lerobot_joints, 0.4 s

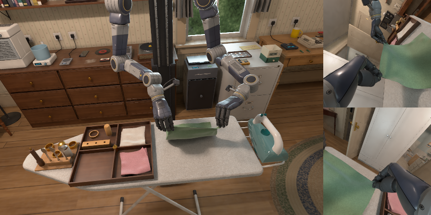R joints 35 10 -68 87 -11 -44 41, 509 -17 1016, 20 21 -96, 97 7 22, 0, tips 16 42 126, 22 53 126, 4 48 126, -12 47 122, -28 49 109. L joints 63 19 -50 69 82 -70 -115, 508 209 1014, 49 -28 -83, -21 88 -43, 0, tips 13 -42 124, 22 -48 125, 4 -52 128, -13 -47 122, -28 -49 109. Torso joints 838. Base. Camera 1123 -77 1649, -77 3 -64, 8 100 -5
{"right_j1.pos": 34.5, "right_j2.pos": 10.4, "right_j3.pos": -68.4, "right_j4.pos": 87.3, "right_j5.pos": -11.3, "right_j6.pos": -43.5, "right_j7.pos": 41.4, "right_grip.pos": 0, "right_thumb_x.pos": 15.7, "right_thumb_y.pos": 42.0, "right_thumb_z.pos": 125.7, "right_index_x.pos": 21.7, "right_index_y.pos": 52.6, "right_index_z.pos": 126.3, "right_middle_x.pos": 4.0, "right_middle_y.pos": 47.9, "right_middle_z.pos": 126.0, "right_ring_x.pos": -12.5, "right_ring_y.pos": 47.0, "right_ring_z.pos": 122.0, "right_little_x.pos": -27.6, "right_little_y.pos": 49.4, "right_little_z.pos": 109.5, "left_j1.pos": 62.7, "left_j2.pos": 18.8, "left_j3.pos": -49.9, "left_j4.pos": 68.7, "left_j5.pos": 82.2, "left_j6.pos": -70.1, "left_j7.pos": -114.7, "left_grip.pos": 0, "left_thumb_x.pos": 13.0, "left_thumb_y.pos": -42.5, "left_thumb_z.pos": 124.2, "left_index_x.pos": 22.0, "left_index_y.pos": -48.3, "left_index_z.pos": 125.0, "left_middle_x.pos": 3.8, "left_middle_y.pos": -51.9, "left_middle_z.pos": 127.6, "left_ring_x.pos": -12.9, "left_ring_y.pos": -47.2, "left_ring_z.pos": 121.9, "left_little_x.pos": -27.8, "left_little_y.pos": -49.3, "left_little_z.pos": 109.4, "t1.pos": 837.6, "forward.pos": 0.0, "left.pos": 0.0, "turn_left.pos": 0.0}

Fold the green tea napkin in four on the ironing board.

{"right_j1.pos": 29.6, "right_j2.pos": 15.7, "right_j3.pos": -66.6, "right_j4.pos": 79.7, "right_j5.pos": -10.3, "right_j6.pos": -39.8, "right_j7.pos": 46.5, "right_grip.pos": 0, "right_thumb_x.pos": 17.1, "right_thumb_y.pos": 64.4, "right_thumb_z.pos": 117.1, "right_index_x.pos": 19.6, "right_index_y.pos": 39.4, "right_index_z.pos": 121.2, "right_middle_x.pos": 4.5, "right_middle_y.pos": 41.3, "right_middle_z.pos": 122.6, "right_ring_x.pos": -12.5, "right_ring_y.pos": 47.0, "right_ring_z.pos": 122.0, "right_little_x.pos": -27.5, "right_little_y.pos": 49.3, "right_little_z.pos": 109.5, "left_j1.pos": 57.2, "left_j2.pos": 22.3, "left_j3.pos": -49.2, "left_j4.pos": 60.6, "left_j5.pos": 87.3, "left_j6.pos": -65.0, "left_j7.pos": -119.9, "left_grip.pos": 0, "left_thumb_x.pos": 17.4, "left_thumb_y.pos": -60.5, "left_thumb_z.pos": 116.8, "left_index_x.pos": 20.1, "left_index_y.pos": -37.2, "left_index_z.pos": 119.9, "left_middle_x.pos": 4.4, "left_middle_y.pos": -41.9, "left_middle_z.pos": 122.9, "left_ring_x.pos": -12.4, "left_ring_y.pos": -48.0, "left_ring_z.pos": 121.9, "left_little_x.pos": -27.7, "left_little_y.pos": -49.5, "left_little_z.pos": 109.4, "t1.pos": 837.8, "forward.pos": 0.0, "left.pos": 0.0, "turn_left.pos": 0.0}
